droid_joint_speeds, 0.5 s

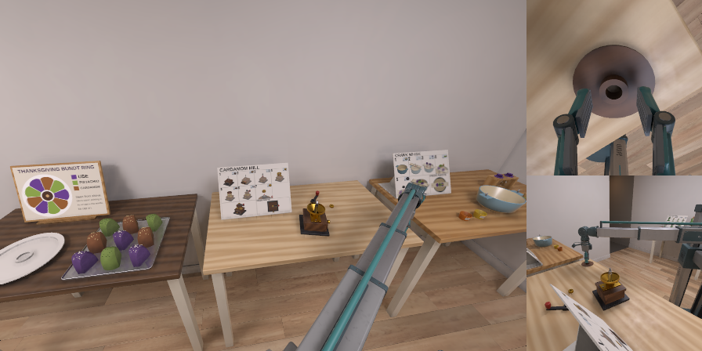R joints 88 89 229 266 0 -90 -12, 80 -955 889, 0 0 -100, -97 -24 0, 48. Torso joints 636. Base. Camera 19 106 1651, 62 -61 -49, -70 -71 0

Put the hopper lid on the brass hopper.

[0.00, -0.02, 0.001, 0.000, 0.00, 0.02, 0.00, 0.97, 0.000, 0.000, 0.000, 0.000]
